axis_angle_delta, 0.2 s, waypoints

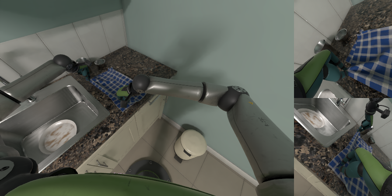R 427 181 47, 1 1 -100, 34 94 1, 0, tips 16 46 123, 17 60 126, 7 45 63, -11 43 56, -22 42 51. L 589 488 46, 1 0 -100, -95 -30 -1, 0, tips 16 -36 125, 17 -50 125, 6 -45 63, -10 -42 56, -22 -42 51. Camera 123 11 533, 59 9 -80, 15 -99 0

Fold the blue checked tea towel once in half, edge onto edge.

right position: 1.2 -0.9 1.5; rotation: 0.00 0.00 -1.00 0.7; thumb: 0.1 1.6 -0.7; index: 0.2 -1.9 -0.8; middle: 0.0 0.0 0.0; ring: 0.0 0.0 0.0; little: 0.0 0.0 0.0
left position: 1.8 -1.1 1.5; rotation: 0.00 0.00 -1.00 0.5; thumb: 0.2 -2.3 -0.8; index: 0.4 2.0 -0.9; middle: 0.0 0.0 0.0; ring: -0.1 0.0 0.1; little: 0.0 0.0 0.0
